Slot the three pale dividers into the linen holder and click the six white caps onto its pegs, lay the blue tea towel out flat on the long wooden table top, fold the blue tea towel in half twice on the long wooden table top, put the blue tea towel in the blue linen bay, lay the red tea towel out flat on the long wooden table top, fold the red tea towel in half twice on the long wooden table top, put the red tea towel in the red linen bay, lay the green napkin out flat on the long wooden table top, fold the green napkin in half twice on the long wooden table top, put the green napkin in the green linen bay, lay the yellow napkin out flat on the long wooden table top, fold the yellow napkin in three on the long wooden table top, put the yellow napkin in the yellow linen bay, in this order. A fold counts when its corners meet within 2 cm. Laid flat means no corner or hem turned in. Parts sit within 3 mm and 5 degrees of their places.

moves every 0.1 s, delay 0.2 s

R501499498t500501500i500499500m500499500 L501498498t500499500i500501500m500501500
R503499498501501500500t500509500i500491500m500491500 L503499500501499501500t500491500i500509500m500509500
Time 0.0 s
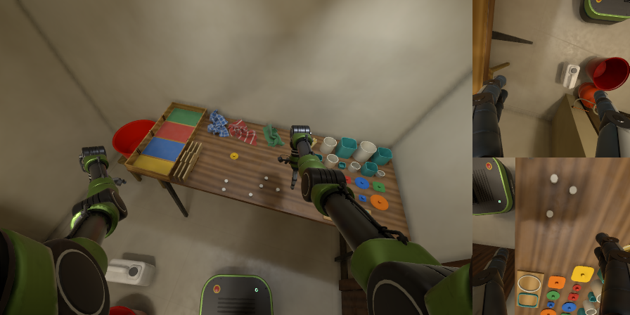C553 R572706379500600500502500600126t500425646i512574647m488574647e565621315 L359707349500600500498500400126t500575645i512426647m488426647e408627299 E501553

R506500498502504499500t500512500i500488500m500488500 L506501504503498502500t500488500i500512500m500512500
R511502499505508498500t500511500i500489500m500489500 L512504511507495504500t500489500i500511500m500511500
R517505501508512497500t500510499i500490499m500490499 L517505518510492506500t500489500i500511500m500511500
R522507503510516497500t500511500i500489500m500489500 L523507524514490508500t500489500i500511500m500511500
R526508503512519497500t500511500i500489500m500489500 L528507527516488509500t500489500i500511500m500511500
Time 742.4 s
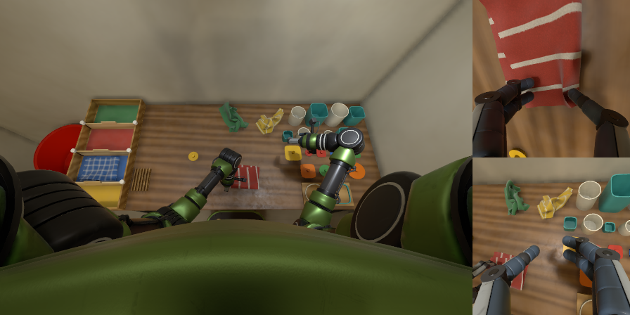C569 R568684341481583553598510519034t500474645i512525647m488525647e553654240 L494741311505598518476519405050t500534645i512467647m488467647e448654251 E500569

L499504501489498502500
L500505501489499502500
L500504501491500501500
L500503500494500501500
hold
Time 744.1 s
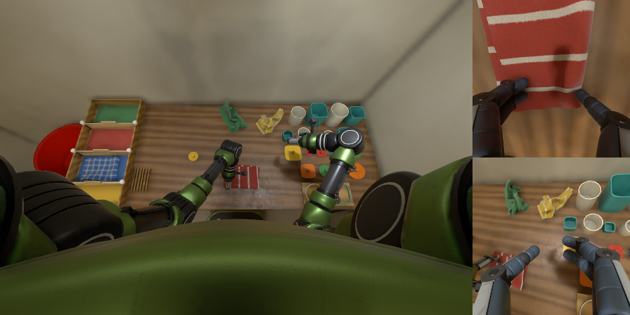C569 R568684341481583553598510519034t500474645i512525647m488525647e553654240 L494743314500600502481502402074t500548646i512457647m488455646e455653262 E500569

Lt500491501i500505500m500508501
Lt500497501i500501500m500502501
Lt500495500i500504500m500504500
Lt500495500i500504500m500504500
Lt500496500m500504500
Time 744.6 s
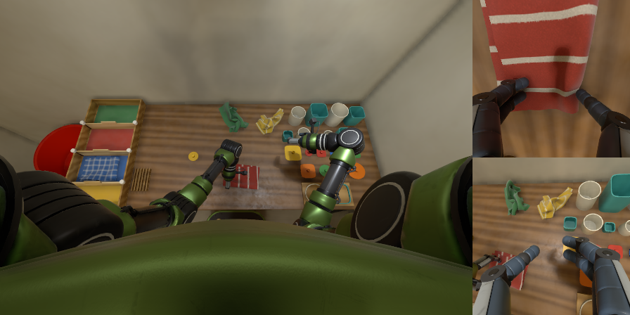C569 R568684341481583553598510519034t500474645i512525647m488525647e553654240 L494743314500600503481503402071t500546646i512459646m488455646e455653263 E500569

hold
Lt500499500i500503500m500503500
hold
Li500501500
Lt500502500i500497500m500499500
Lt500506500i500492500m500495500
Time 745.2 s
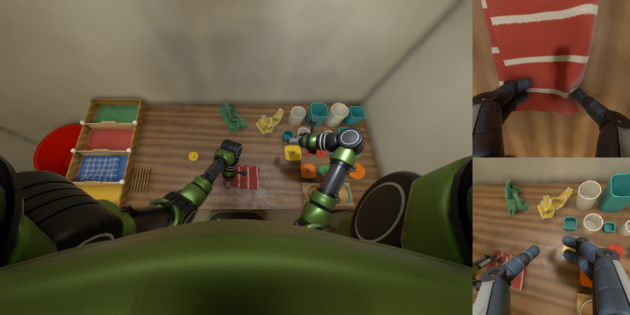C569 R568684341481583553598510519034t500474645i512525647m488525647e553654240 L494743314500600503481503402064t500542645i512463647m488458646e455653262 E500569

Lt500507500i500490500m500494500
Li500490500m500494500
Li500491500m500495500
hold
Li500495500
Lm500499501
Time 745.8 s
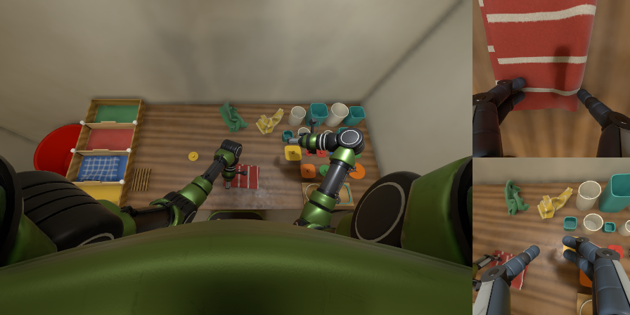C569 R568684341481583553598510519034t500474645i512525647m488525647e553654240 L494743314500600503481503402079t500548646i512453647m488452646e455653262 E500569

Li500498500
Li500499500
Lm500501500
Li500501500
hold
Lm500501500
Li500502500
hold
L499499499i500502500m500502500
L499497499i500502500
L500494499
L501489500500502500500i500501500
L501487500501503500500
Lm500499500
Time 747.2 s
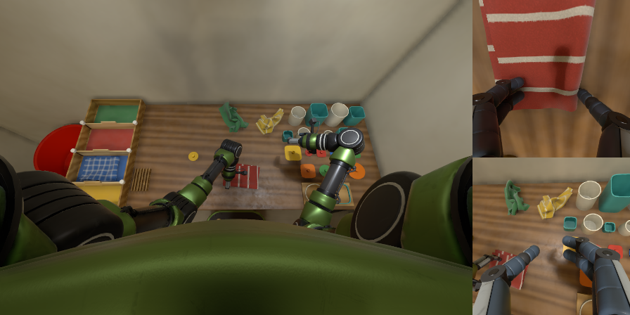C569 R568684341481583553598510519034t500474645i512525647m488525647e553654240 L494742314500600502481502402079t500549645i512452647m488452647e455653262 E500569

hold
hold
hold
L502497500500506500500t500503500i500498500m500498500
L505494500501512501500t500511500i500489500m500490500
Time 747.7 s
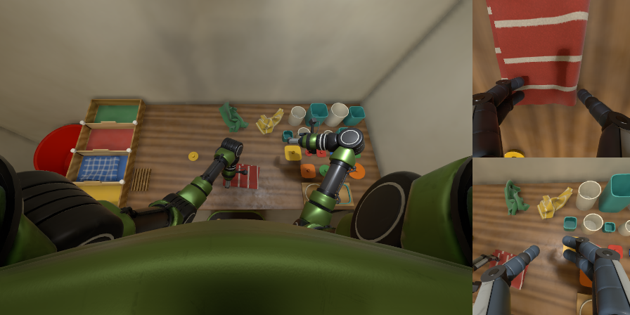C569 R568684341481583553598510519034t500474645i512525647m488525647e553654240 L494739314500600503479503402080t500549645i512452647m488452647e454653261 E500569

L508493501502518501500t500515500i500485500m500486500
L509494501503521502500
L510495502503523502500
L510495501503525502500
L509495501503525502500
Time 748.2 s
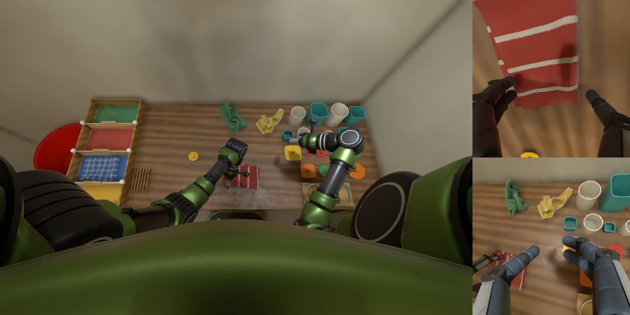C569 R568684341481583553598510519034t500474645i512525647m488525647e553654240 L497737315500600505461505408107t500563646i512438647m488439647e455653261 E500569

L509495501503525502500m500499500
L509496501503525502500
L509497501502525501500
L509499501501525501500
L509500501499525501500
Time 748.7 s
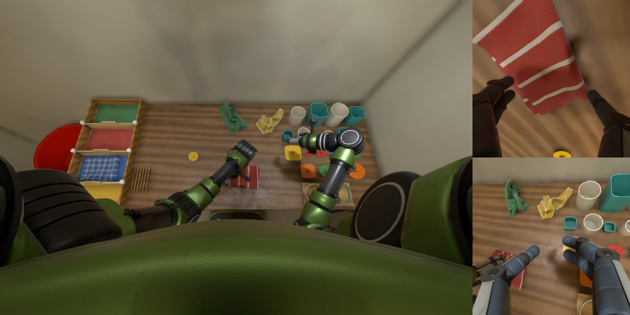C569 R568684341481583553598510519034t500474645i512525647m488525647e553654240 L500736316500600509433507426109t500564646i512437647m488437647e458652262 E500569

L509500501498525502500
L509500502498525502500
L508500502498525502500
L508501501497525501500
L508501501497525501500
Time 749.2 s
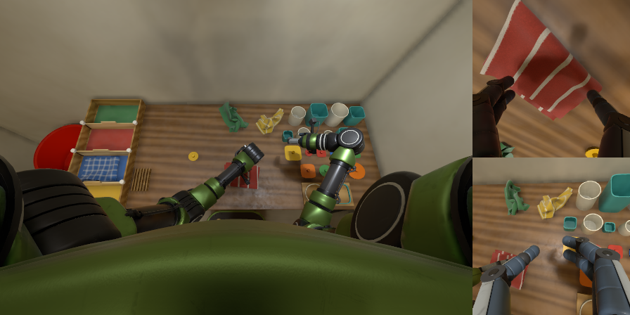C569 R568684341481583553598510519034t500474645i512525647m488525647e553654240 L504736316501600507412504453109t500564646i512437647m488437647e460652263 E500569

L508501501497525501500
L509501502498525501500
L509501501498525501500
L508502501498524501500
L507503501498522501500
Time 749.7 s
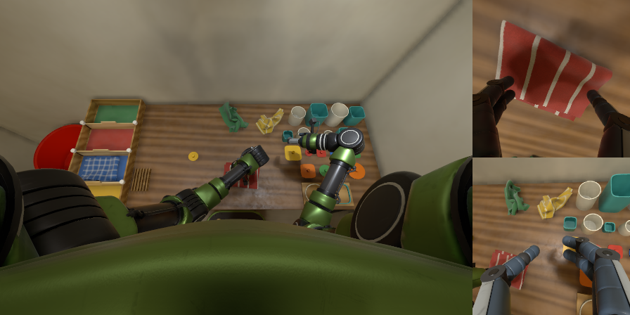C569 R568684341481583553598510519034t500474645i512525647m488525647e553654240 L508736317501600503401502484110t500564646i512437647m488437647e463651264 E500569

L506507501498518501500
L505511501499513501500
L503513500
L501513500500504500500
L500511499
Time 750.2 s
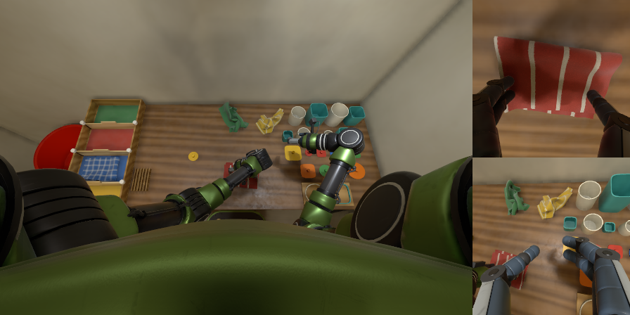C569 R568684341481583553598510519034t500474645i512525647m488525647e553654240 L510739318500600500400500510110t500564646i512437647m488437647e466651265 E500569

L499507499
hold
hold
hold
L499500499
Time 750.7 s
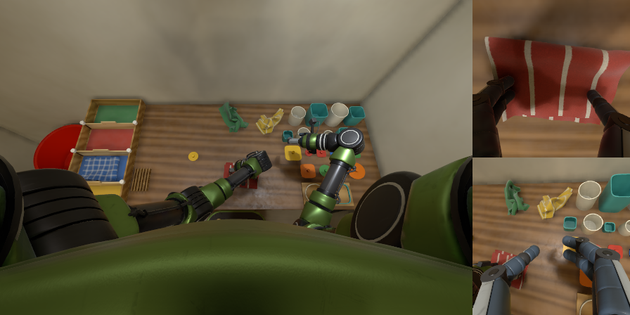C569 R568684341481583553598510519034t500474645i512525647m488525647e553654240 L510743318500600500401500512110t500564646i512437647m488437647e467650266 E500569

hold
L499501499
L499501499500499499500
L499501498500497499500
L498500497500495499500
L497500496500494500500
L497500495500493500500
L497500495500493500500
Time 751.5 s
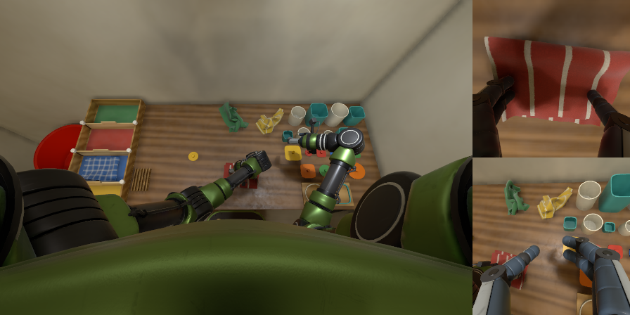C569 R568684341481583553598510519034t500474645i512525647m488525647e553654240 L510743317501600500400501509110t500564645i512437647m488437647e467650266 E500569

L498500495500493500500
hold
hold
hold
hold
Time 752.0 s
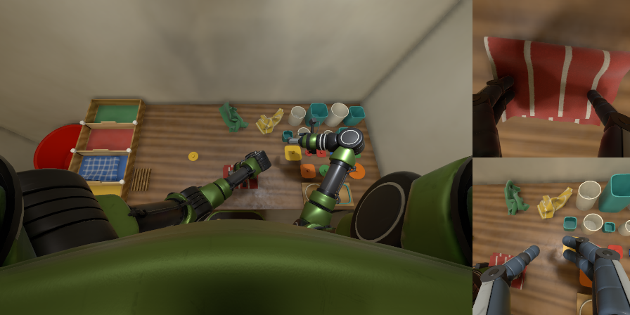C569 R568684341481583553598510519034t500474645i512525647m488525647e553654240 L510743316500600500400500501110t500564645i512437647m488437647e467650266 E500569

L498500498500498499500
L498501496500495499500
L497500494500492500500
L496500493500489500500
L496500492500487500500m500501499
L495500491500486500500
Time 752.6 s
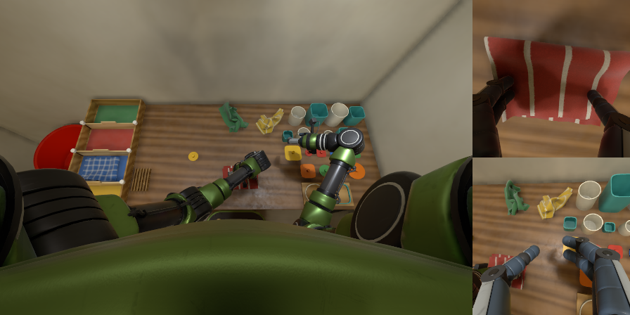C569 R568684341481583553598510519034t500474645i512525647m488525647e553654240 L509743315501600500400501497110t500564645i512437647m488437647e466650265 E500569

L496500491500486500500
L496500491500486500500m500499500
L496500493500488499500
L497500494500491499500
L498500496500494499500
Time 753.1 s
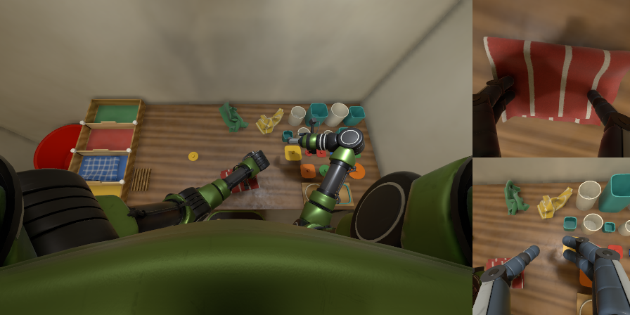C569 R568684341481583553598510519034t500474645i512525647m488525647e553654240 L508743312500600501402500479110t500564645i512437646m488438646e465651265 E500569

hold
hold
hold
hold
L499500498500498500500
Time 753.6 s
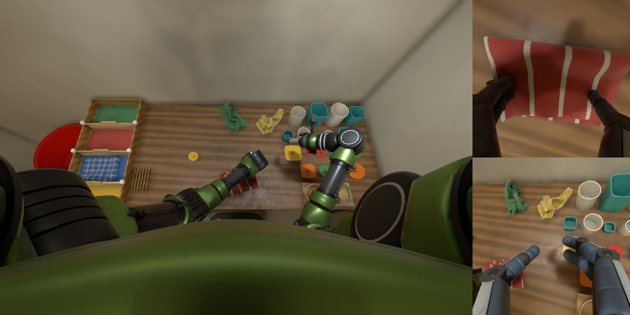C569 R568684341481583553598510519034t500474645i512525647m488525647e553654240 L507743311501600501404501471110t500564645i512437646m488437646e465651264 E500569

L498500497500495500500
L497500494500490500500
L496500492500487500500
L495500491500484500500
L494500490500482500500
L494501490500482499500
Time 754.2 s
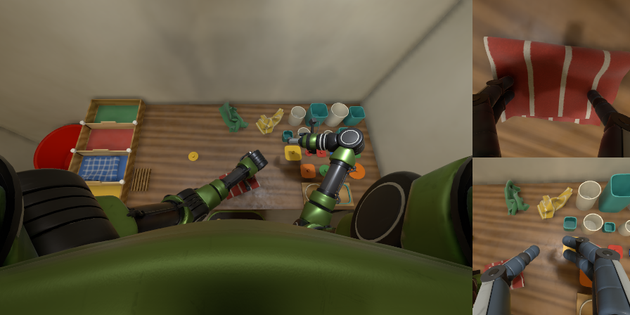C569 R568684341481583553598510519034t500474645i512525647m488525647e553654240 L507743310500600501408501461110t500564645i512437646m488437646e464651264 E500569

L495501489500482499500
L495501489500482499500
L495501489500481500500
L495500488500481500500
L495500488500481500500
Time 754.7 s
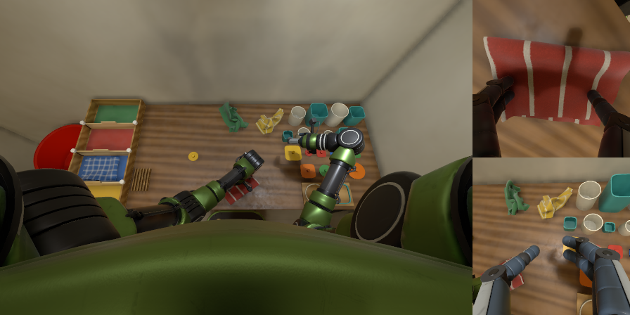C569 R568684341481583553598510519034t500474645i512525647m488525647e553654240 L505743306500600501420501441110t500564645i512437646m488437646e461652262 E500569

L494500488500482499500
L494500489500482499500i500501500
L494500489500482499500
L495500489500481500500
L496500489500481500500
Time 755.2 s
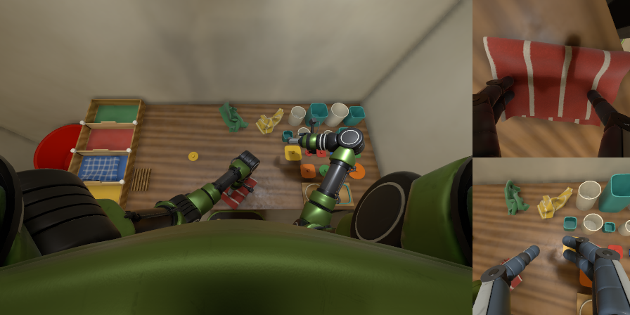C569 R568684341481583553598510519034t500474645i512525647m488525647e553654240 L503743302500600501437501423110t500564645i512437646m488437646e458653260 E500569

L495500489500481500500
L495500489500482500500
L495500489500482499500
L495500489500482499500
L496500489500482499500
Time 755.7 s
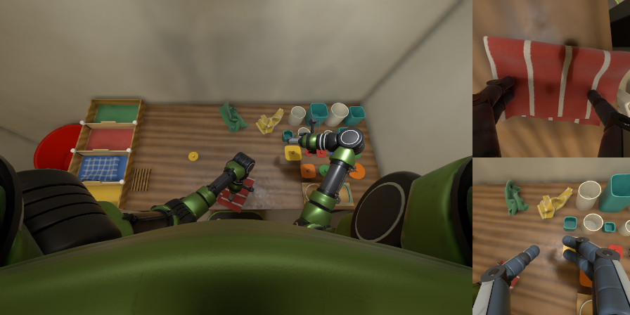C569 R568684341481583553598510519034t500474645i512525647m488525647e553654240 L501743298500600501458500409110t500564645i512437646m488437646e454653257 E500569

L495500489500481500500
L495499489500481500500
L495499490501482500500
L496500489501483500500
L497500491501486500500
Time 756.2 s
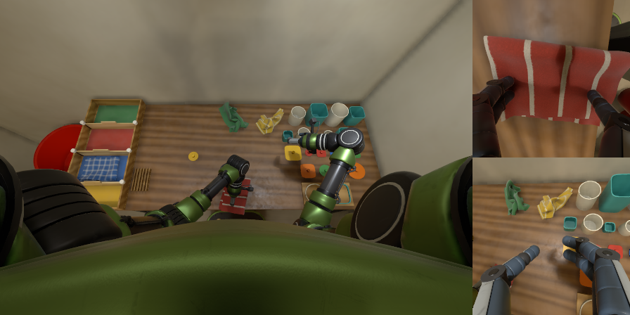C569 R568684341481583553598510519034t500474645i512525647m488525647e553654240 L500743294500600501481500402110t500564645i512437646m488437646e450654253 E500569

L497500493500489500500
L498500496500493499500
hold
L499500498500498500500
hold
